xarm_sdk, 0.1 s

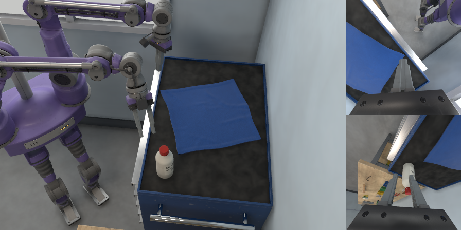R 484 231 144, 45 -14 -88, 31 95 0, 32. L 270 442 150, 2 -13 -99, -98 -18 0, 0. Camera 1086 -127 1134, -48 38 -79, 62 78 0
right.set_servo_cartesian([484.4, 230.6, 144.2, 179.9, 28.4, 162.2])
right.set_gripper_position(335)
left.set_servo_cartesian([269.6, 442.1, 149.5, 179.9, -7.8, -79.7])
left.set_gripper_position(0)

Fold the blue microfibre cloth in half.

right.set_servo_cartesian([494.3, 245.7, 132.0, 179.8, 31.1, 160.6])
left.set_servo_cartesian([270.0, 448.0, 135.5, 179.8, -8.5, -70.7])
